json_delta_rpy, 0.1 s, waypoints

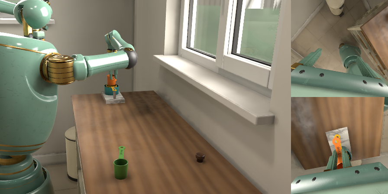R 579 -78 135, -1 0 -100, -80 60 1, 15. L 366 303 246, 0 0 -100, 0 -100 0, 110. Base. Camera -610 -1194 541, 76 57 -30, 61 -79 3

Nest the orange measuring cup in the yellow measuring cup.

{"right": {"position": {"x": -0.5, "y": -0.3, "z": -3.0}, "rotation": {"roll": 0.0, "pitch": -0.1, "yaw": 0.0}, "grip": 0.09}, "left": {"position": {"x": 0.0, "y": -0.4, "z": 0.1}}}
